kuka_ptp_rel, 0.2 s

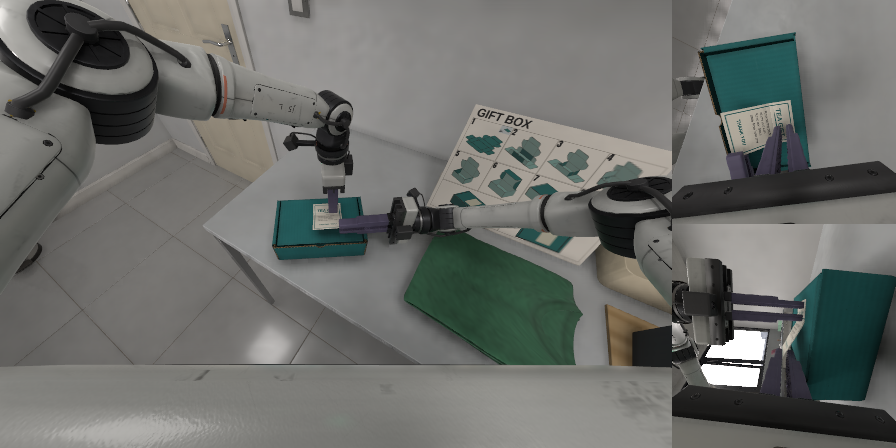R joints 74 30 -130 67 -148 -66 130, 461 -19 108, -7 100 -3, -7 -4 -100, 9. L joints 102 -3 -130 61 -57 62 145, 540 9 92, 1 0 -100, 100 6 1, 10. Torso joints 402. Base. Head 0 54. Camera 141 0 561, 58 0 -81, 0 -100 0

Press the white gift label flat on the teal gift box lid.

R: PTP_REL {A1 1.59, A2 3.10, A3 -1.34, A4 0.09, A5 -1.20, A6 -2.82, A7 0.69}
R: GRIP(9.3)
L: PTP_REL {A1 1.31, A2 1.23, A3 0.13, A4 1.80, A5 0.04, A6 0.07, A7 0.13}
L: GRIP(10.0)
